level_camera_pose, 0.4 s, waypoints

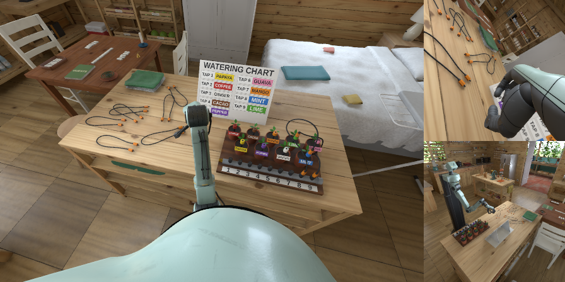R -71 596 564, 20 94 26, -43 -15 89, 11, tips 22 35 129, 24 78 131, 8 52 90, -13 48 80. Base. Camera 1548, 0 79 61, 100 0 0
R482649391520594526457485589011t500500500i500500500m500500500r500500500 B500500500

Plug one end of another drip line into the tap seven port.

R460673404521597511470496595011
